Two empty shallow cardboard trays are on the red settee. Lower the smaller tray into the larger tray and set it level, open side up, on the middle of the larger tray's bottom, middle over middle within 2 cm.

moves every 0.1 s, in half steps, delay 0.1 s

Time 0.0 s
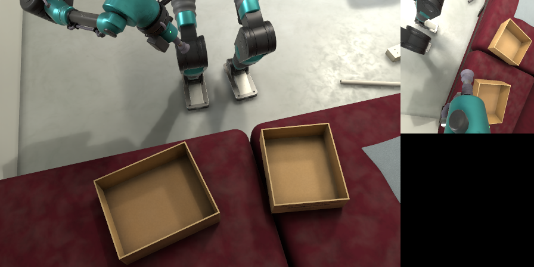C561 R488662388549587506569466436040e409647417

hold
R506500495500502500500
R517502489500506500500
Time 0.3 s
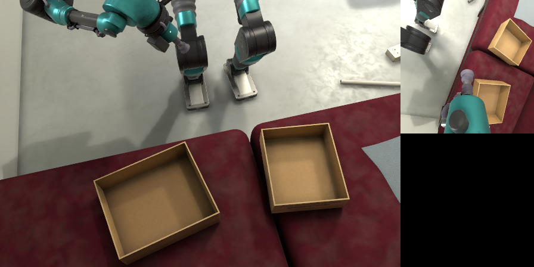C561 R489662388549587505568466436040e409648417

R532504476498512501500
R550506460496518501500
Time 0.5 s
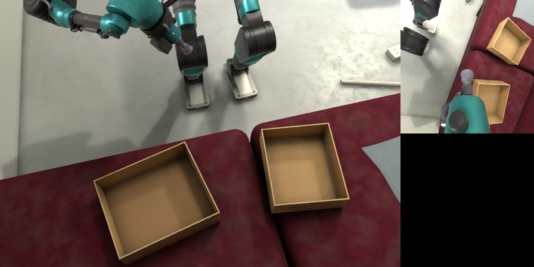C561 R492663385548587503566466433040e413650414

R566506448494524500500
R575506443494526500500
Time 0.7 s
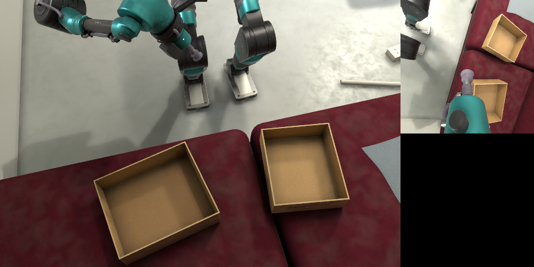C561 R499663380548587497560465428040e420653409

R579506439496528501500
R581506438496530501500
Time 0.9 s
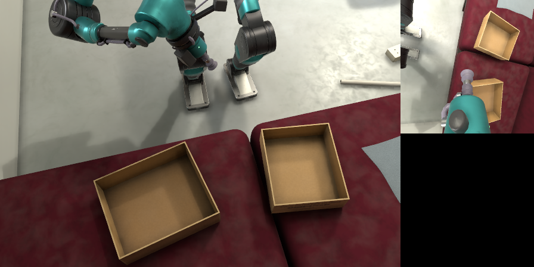C561 R508664373547588491552464423040e429655404

R581506438494530500500
R581506438494530500500e586510469
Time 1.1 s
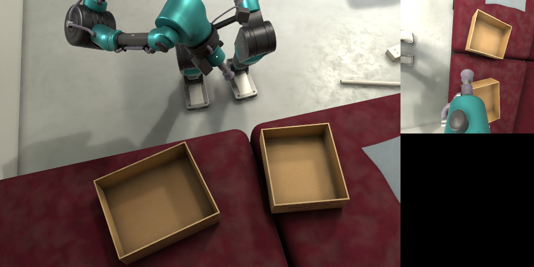C561 R517665366546587485543463418040e438656399

R579508436494530500500
R579508436494530500500
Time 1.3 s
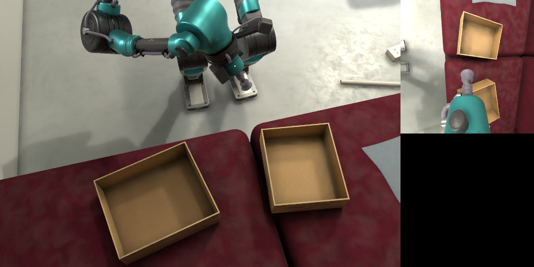C561 R526666359544587478534461414040e448657396

R581508438494530500500
R579510439493530501500
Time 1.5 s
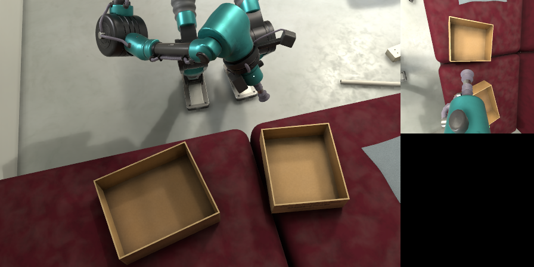C561 R535667353541587472525460412040e458655393

R575514443493528501500
R568514448494524500500e563466473
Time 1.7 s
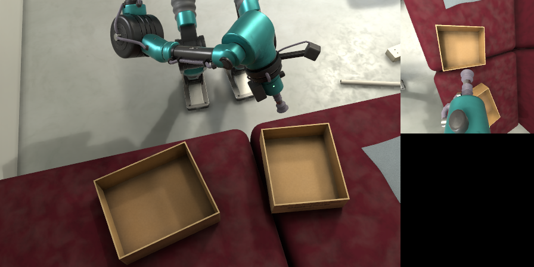C561 R543668346537587466515458410040e466653391

R553514458496520498500e543464474
R532512470497514500500e527474483
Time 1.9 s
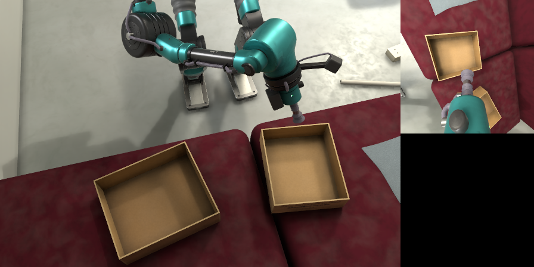C561 R549669342534586462508457410040e472649388

R516508484497508500500e514488491
R506502495
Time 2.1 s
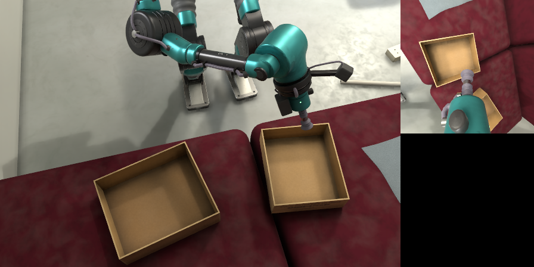C561 R551670340533586461506456410040e474647387

hold
hold
hold
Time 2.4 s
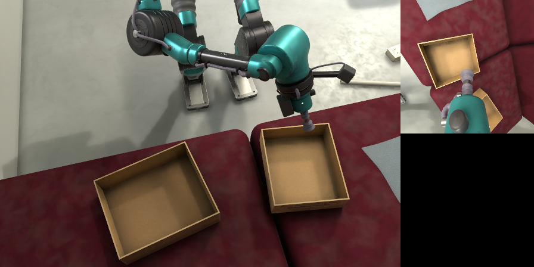C561 R552670340533586460505456410040e474647387

R500506500
R500520500e491504486
R500536500e485514473
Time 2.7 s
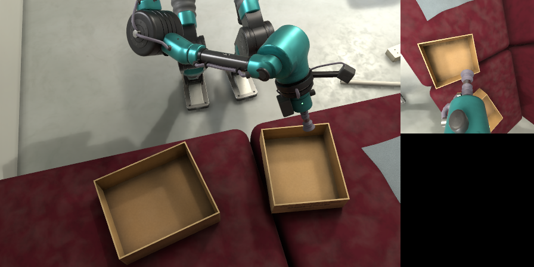C561 R552671340533585460505456410040e473647386

R499546498503500500500e485528473
R499552498e489536478
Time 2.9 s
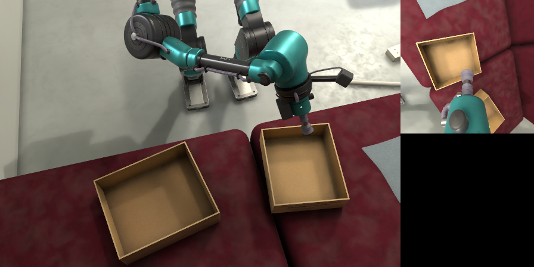C561 R552676340533586460505456410040e471651383

R500552500e492538481
R500548500e493538482
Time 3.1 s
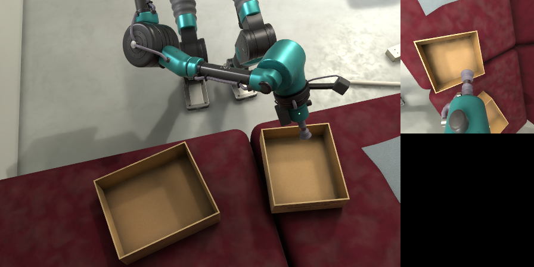C561 R551683340533586461505457410040e470655381

R502540499e493538482
R500536500e495538481
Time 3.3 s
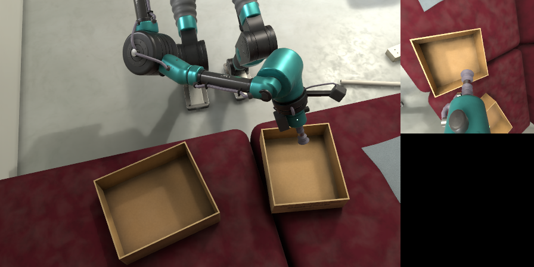C561 R551688339533586461505457410040e470659379

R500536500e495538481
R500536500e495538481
